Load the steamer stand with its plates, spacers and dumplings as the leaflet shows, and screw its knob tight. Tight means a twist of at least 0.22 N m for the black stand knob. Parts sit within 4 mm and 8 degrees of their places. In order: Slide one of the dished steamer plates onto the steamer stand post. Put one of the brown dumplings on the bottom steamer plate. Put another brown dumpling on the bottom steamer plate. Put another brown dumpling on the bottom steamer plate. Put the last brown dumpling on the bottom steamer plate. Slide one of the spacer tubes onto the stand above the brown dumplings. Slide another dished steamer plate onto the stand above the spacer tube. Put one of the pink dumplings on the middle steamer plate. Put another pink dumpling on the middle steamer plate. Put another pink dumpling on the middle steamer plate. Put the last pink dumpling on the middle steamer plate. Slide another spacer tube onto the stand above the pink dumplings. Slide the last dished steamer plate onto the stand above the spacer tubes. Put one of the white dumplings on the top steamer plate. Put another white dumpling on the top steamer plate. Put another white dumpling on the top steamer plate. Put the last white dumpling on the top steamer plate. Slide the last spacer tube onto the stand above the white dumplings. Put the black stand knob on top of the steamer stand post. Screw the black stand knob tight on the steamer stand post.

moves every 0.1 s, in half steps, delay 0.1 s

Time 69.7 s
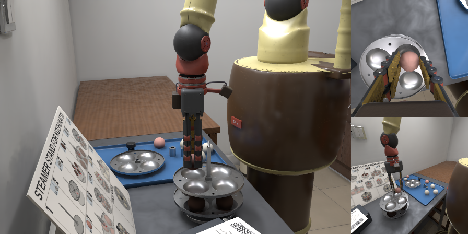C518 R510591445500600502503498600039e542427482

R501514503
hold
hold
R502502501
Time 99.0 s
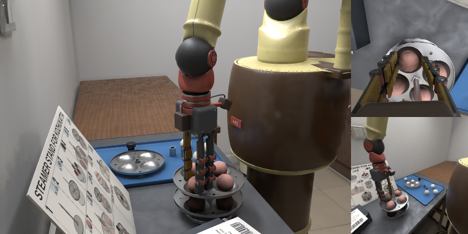C518 R511595428499600501445499584049e543435472

R498454504500500500488
R492434516
R486430538
R477440563
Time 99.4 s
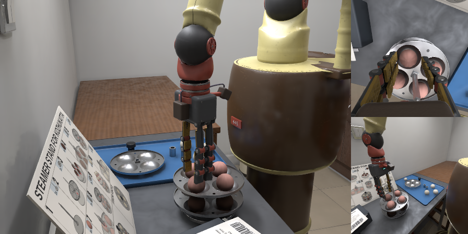C518 R510587429499600501445499583049e545430476

R474456583
R475478597
R483496604
R493512606
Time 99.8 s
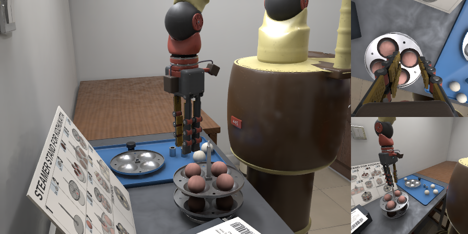C518 R504578444499600500445499583037e544421488

R497518604
R500518606
R504516607
R507516606
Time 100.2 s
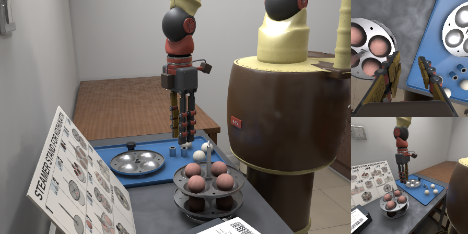C518 R503581466499600500445500584037e541419498

R509520606
R511522602
R511526602
R509530601
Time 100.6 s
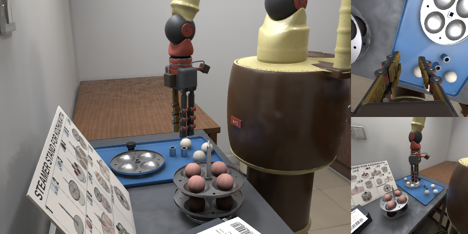C518 R504586488499600500445500584037e538419508

R510538599
R511552589
R510562572
R507560548
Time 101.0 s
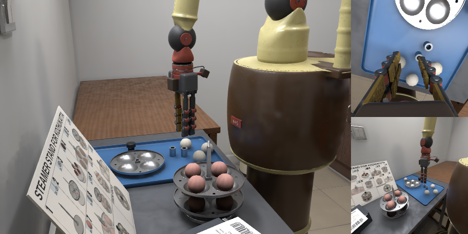C518 R506594508499600500445500584037e531424517

R503550524
R503528508
R502508501
R502498501
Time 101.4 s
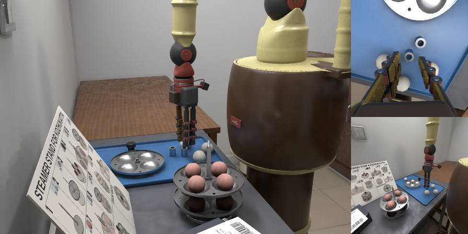C518 R506605515499600501445499584037e523433519

hold
R501500503
R497510501e493516501
R497524501
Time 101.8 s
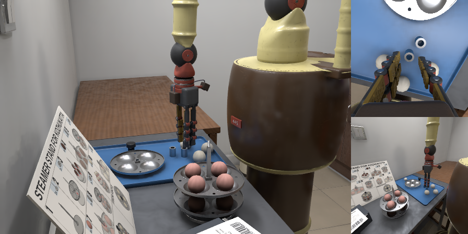C518 R507605515499600501445499584037e523433519

R500528500
R500522500500500500480
R501512498
R503504499
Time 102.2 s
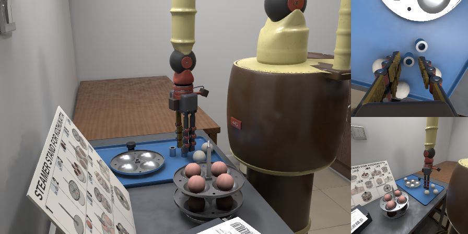C518 R506611514499600501445499583037e520438518

hold
hold
hold
hold
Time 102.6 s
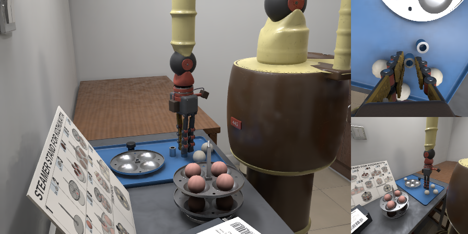C518 R506612514499600501445499583021e520439518

hold
R501498503499500502495
hold
Re519504503
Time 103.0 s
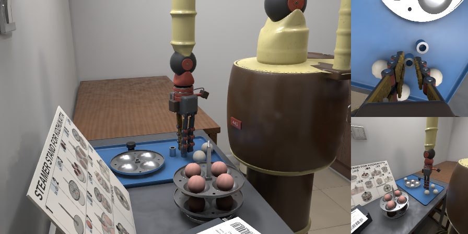C518 R506612514498600501445499583020e520439518

R502498501
hold
hold
R500476500e519482503
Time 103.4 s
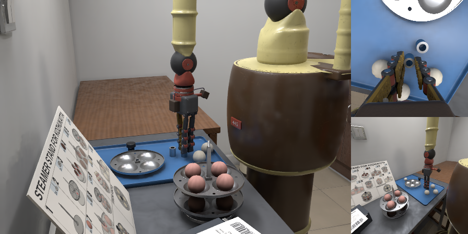C518 R506612514498600501445499584020e521439518

R501452498e536464505
R503428481
R506418462
R506424440501500498500
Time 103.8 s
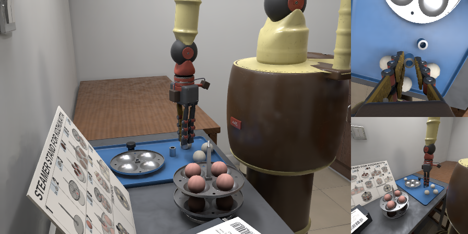C518 R506601511498600500445498584020e528432519

R507434423
R511444411
R509450406
R512454405
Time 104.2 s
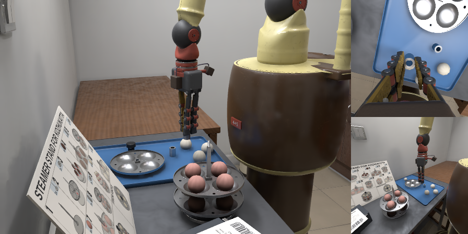C518 R508588495498600502445497584020e540421512

R512452405
R512456405
R513460408
R511460407
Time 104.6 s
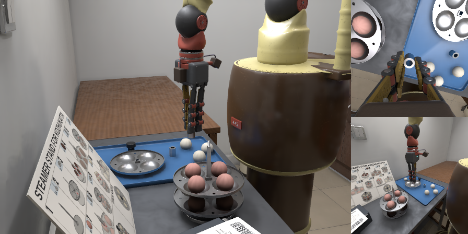C518 R511579475498600502445497584020e548417505

R510458404
R511456403
R511456403
R512456405
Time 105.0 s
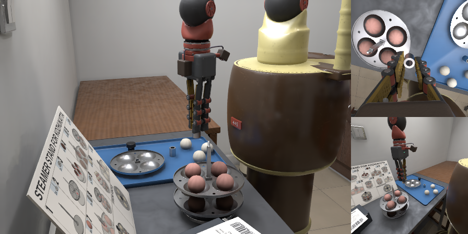C518 R513570454498600502445498583020e554415498

R511460411
R509468428
R506478449
R504488475
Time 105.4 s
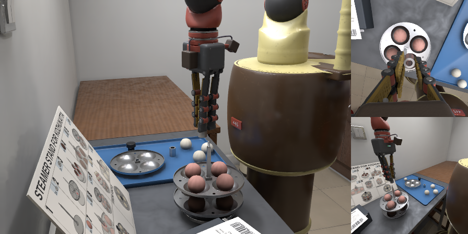C518 R515563437499600502445498584020e557414492

R501494494
hold
hold
hold
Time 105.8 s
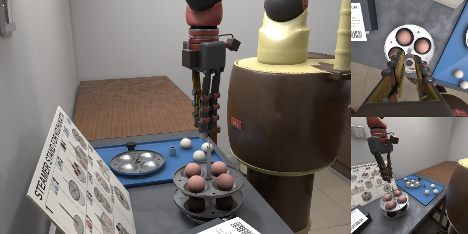C518 R515563435499600501445499584020e557415491

hold
R513500509
R522506518
R520512517
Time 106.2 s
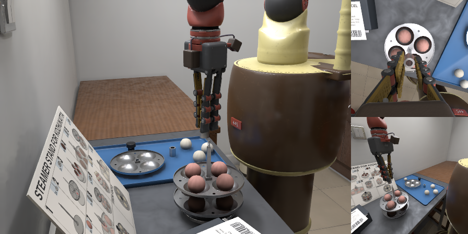C518 R517563436499600501445499584020e557414491

R511516510
R504520504
R502522501
R501520503
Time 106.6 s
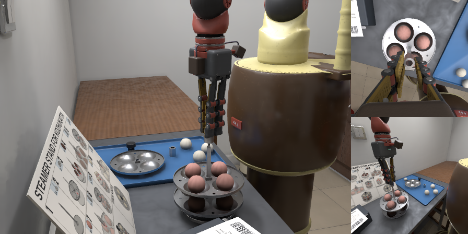C518 R519568437499600501445499584020e557416490

R503516504
R503508504
hold
hold
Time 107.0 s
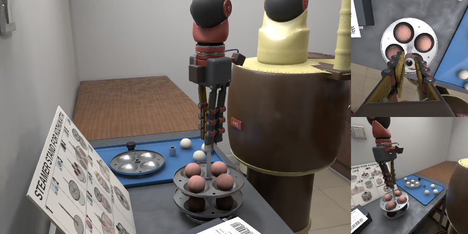C518 R519571437499600501445499584020e556418488

hold
hold
R501520503
R499546502
R501566503
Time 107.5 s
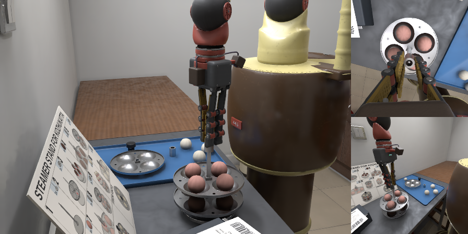C518 R519575437499600501445499584020e555419487

R501568503
R501554503
R501534503497500501515
R503514504497500501510
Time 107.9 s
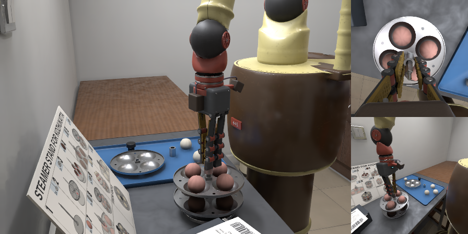C518 R519588437499600501445498584020e550427480

R503502504
hold
hold
hold
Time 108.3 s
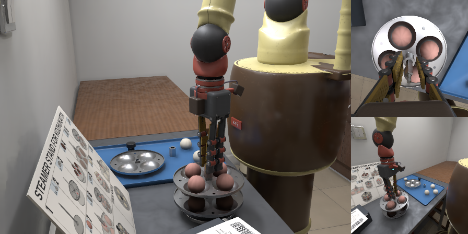C518 R519589437499600500445499584030e549429480

hold
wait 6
R501474503
R501448503500502500496
R502420501500504500500
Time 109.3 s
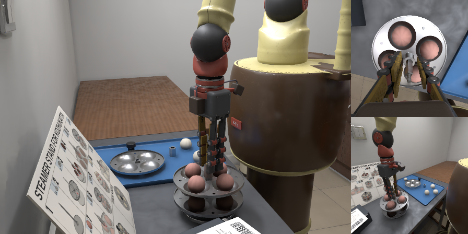C518 R519588437499600501445499584030e550428480

R504408502500506500500
R495404506500508500506
R482410518501510498500
R462436539501510498500
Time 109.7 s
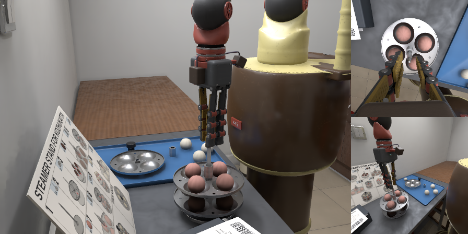C518 R519570437498600500449499586026e556417489

R446464558503508499500
R439490572503510499500
R437508580502510501500
R437522585500510500500
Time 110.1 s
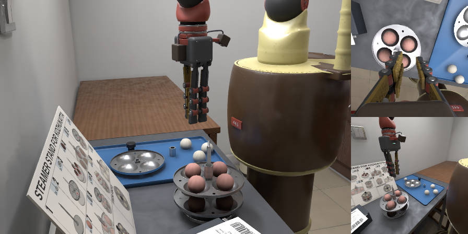C518 R509561448499600500455499589026e555412498

R440530584502510501500
R441538582501510503500
R443544581501510503500
R444548579502510501500
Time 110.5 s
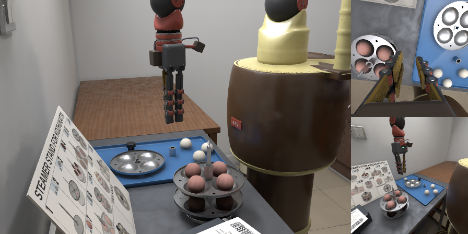C518 R495568464500600500461500592026e546415503

R447552578502510501500
R448556577501510503500
R452558577501510503500
R451562574501510503500
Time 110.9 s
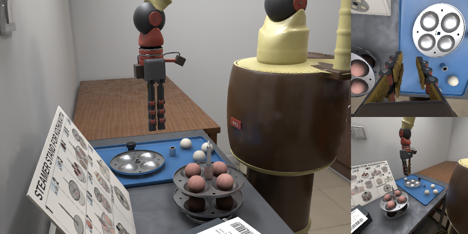C518 R483579480500600500468500595026e534422507

R453568570501510503500
R456574561502508501500
R461576550502508501500
R472566533
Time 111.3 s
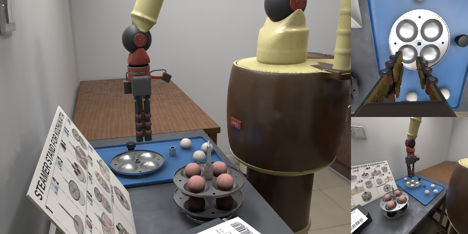C518 R473593494500600500475500597026e521432512

R487550518501502503500
R496526507
hold
hold
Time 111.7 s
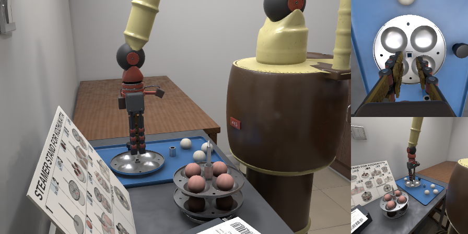C518 R469605498500600501477499597026e513441512

hold
R502500501
hold
R502500501
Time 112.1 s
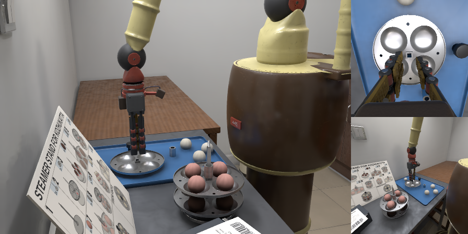C518 R469605498500600501477499597027e513441512

R500500500
hold
hold
hold
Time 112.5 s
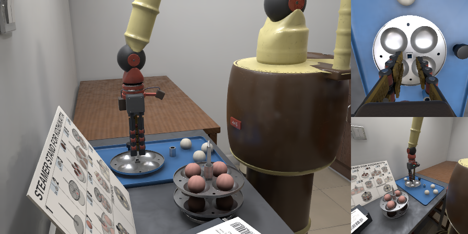C518 R469605498500600501477499597026e513442512

R502514501
R500530500
R499534502
R497524501499500502474
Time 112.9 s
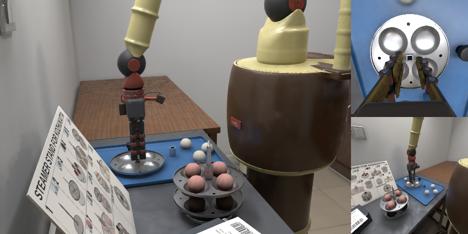C518 R469610498500600501477499597026e511445512

R501514503
R502504501
R502498501
hold
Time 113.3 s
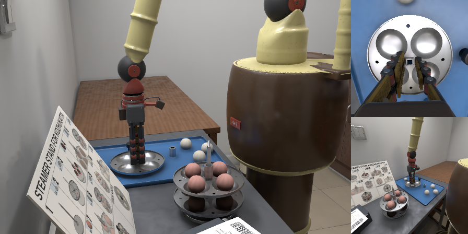C518 R468613498499600501477499597019e510448511

hold
hold
hold
hold
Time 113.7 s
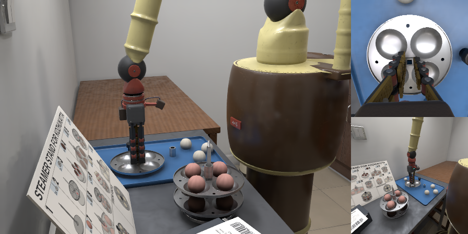C518 R468613498499600501477499597016e510448511

hold
R501496503
R501494503
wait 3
R502474501
R504452500
R509428491500504500500
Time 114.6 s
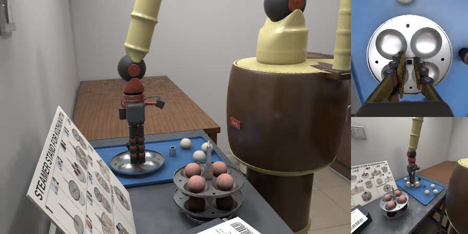C518 R468611498499600501477499597016e510446511

R519418480500506500500
R531414462500506500500
R545422447501508498500
R551432439501508498500
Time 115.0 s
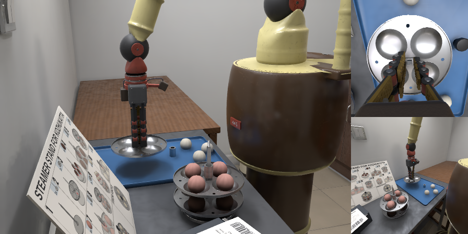C518 R472596494498600501481499598016e520434511

R553438435501506498500
R553442435498506499500
R553442435498508499500
R554442433499508497500
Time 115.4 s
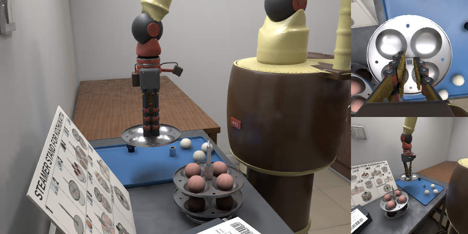C518 R483582480498600502486498599016e533424506

R554440433499508497500
R552442437498508499500
R548446441498506499500
R539456455499504497500
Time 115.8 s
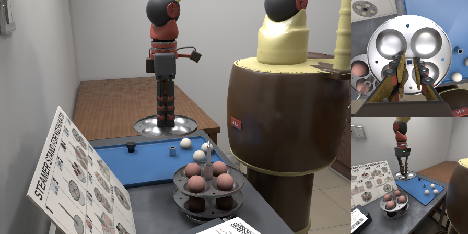C518 R494571466498600502492498600016e545416502

R527466469
R514482485
R504492496498500499500
hold
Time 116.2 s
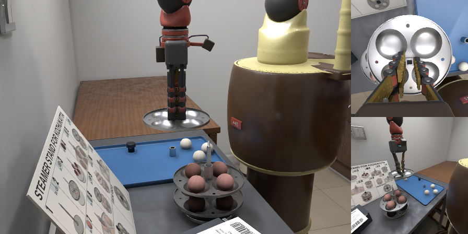C518 R500564459499600502494498600016e550413502

hold
R517496484
R536496464
R554498442
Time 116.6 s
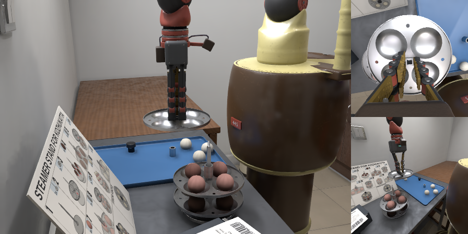C518 R501564457499600501494499600016e551413501

R563500429
R564498427
R556498439
R538504461
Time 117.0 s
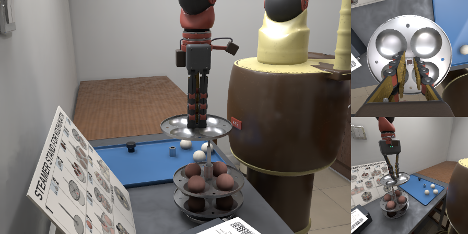C518 R514565443498600502493498600016e556414494

R519514480
R507520495
R502520501
R501520503
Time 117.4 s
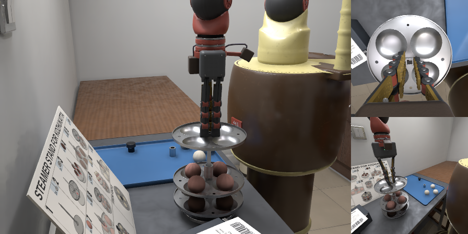C518 R519568437499600502494498600016e557416490

R501518503
R503510504
R501500503499500502500
hold
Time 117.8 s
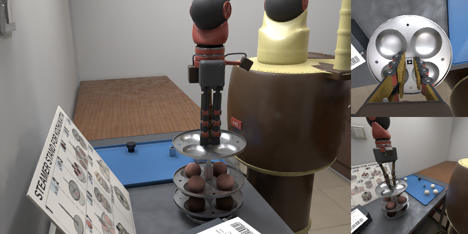C518 R519573437499600501494498600016e555418487

hold
R502508501
R502524501
R502534501
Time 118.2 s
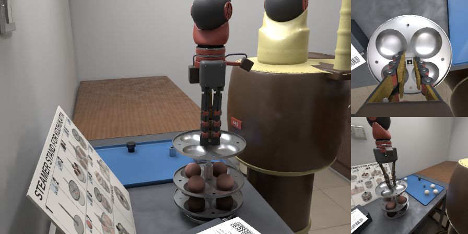C518 R519573437499600501494499600016e555419487

R502536501
R502530501
R502520501
R502508501
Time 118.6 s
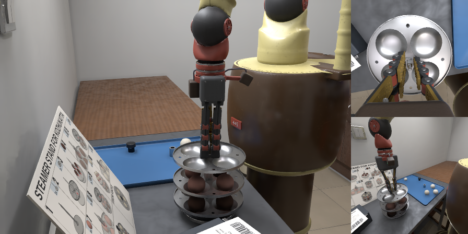C518 R519581437499600501494498600016e552424483

hold
hold
hold
R500496500500502500514
R500496500500502500511
